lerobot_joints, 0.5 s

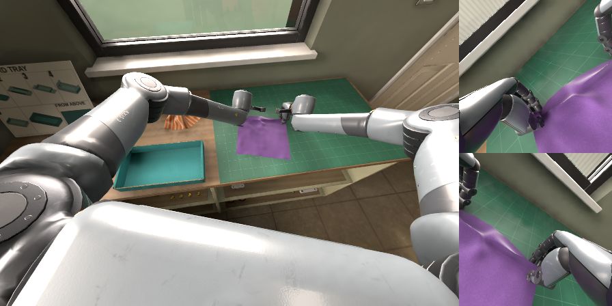R joints 75 44 -110 74 44 -28 84, 707 -166 820, 0 0 -100, 100 7 0, 12, tips 17 29 124, 24 58 125, 6 58 125, -14 58 121. L joints 75 27 -105 69 43 -46 94, 696 37 820, 1 0 -100, -100 -7 -1, 12, tips 17 -31 124, 25 -59 126, 6 -60 125, -14 -58 121. Torso joints 689. Base. Head 10 60. Camera 114 12 1427, 49 9 -87, 17 -98 0
{"right_j1.pos": 75.2, "right_j2.pos": 43.7, "right_j3.pos": -110.5, "right_j4.pos": 74.3, "right_j5.pos": 43.5, "right_j6.pos": -28.4, "right_j7.pos": 84.1, "right_grip.pos": 12, "right_thumb_x.pos": 16.5, "right_thumb_y.pos": 29.4, "right_thumb_z.pos": 124.0, "right_index_x.pos": 24.4, "right_index_y.pos": 57.5, "right_index_z.pos": 125.3, "right_middle_x.pos": 5.6, "right_middle_y.pos": 57.8, "right_middle_z.pos": 124.5, "right_ring_x.pos": -13.6, "right_ring_y.pos": 58.1, "right_ring_z.pos": 121.0, "left_j1.pos": 75.5, "left_j2.pos": 27.1, "left_j3.pos": -105.3, "left_j4.pos": 68.9, "left_j5.pos": 43.4, "left_j6.pos": -45.5, "left_j7.pos": 94.4, "left_grip.pos": 12, "left_thumb_x.pos": 16.6, "left_thumb_y.pos": -30.8, "left_thumb_z.pos": 124.0, "left_index_x.pos": 24.5, "left_index_y.pos": -58.7, "left_index_z.pos": 125.6, "left_middle_x.pos": 5.6, "left_middle_y.pos": -59.6, "left_middle_z.pos": 125.0, "left_ring_x.pos": -13.6, "left_ring_y.pos": -58.2, "left_ring_z.pos": 120.9, "t1.pos": 689.0, "forward.pos": 0.0, "left.pos": 0.0, "turn_left.pos": 0.0, "pan.pos": 10.0, "tilt.pos": 60.1}

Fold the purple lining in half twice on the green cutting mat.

{"right_j1.pos": 74.9, "right_j2.pos": 43.3, "right_j3.pos": -110.6, "right_j4.pos": 73.7, "right_j5.pos": 43.8, "right_j6.pos": -28.2, "right_j7.pos": 83.9, "right_grip.pos": 0, "right_thumb_x.pos": 16.4, "right_thumb_y.pos": 34.2, "right_thumb_z.pos": 123.7, "right_index_x.pos": 24.0, "right_index_y.pos": 47.7, "right_index_z.pos": 124.0, "right_middle_x.pos": 5.6, "right_middle_y.pos": 48.5, "right_middle_z.pos": 124.7, "right_ring_x.pos": -13.2, "right_ring_y.pos": 48.5, "right_ring_z.pos": 121.1, "left_j1.pos": 75.2, "left_j2.pos": 26.6, "left_j3.pos": -105.4, "left_j4.pos": 68.0, "left_j5.pos": 44.2, "left_j6.pos": -45.1, "left_j7.pos": 93.8, "left_grip.pos": 0, "left_thumb_x.pos": 16.3, "left_thumb_y.pos": -41.5, "left_thumb_z.pos": 124.3, "left_index_x.pos": 24.1, "left_index_y.pos": -52.3, "left_index_z.pos": 124.8, "left_middle_x.pos": 5.6, "left_middle_y.pos": -48.7, "left_middle_z.pos": 125.1, "left_ring_x.pos": -13.2, "left_ring_y.pos": -48.7, "left_ring_z.pos": 121.0, "t1.pos": 688.6, "forward.pos": 0.1, "left.pos": 0.0, "turn_left.pos": 0.0, "pan.pos": 9.9, "tilt.pos": 60.0}
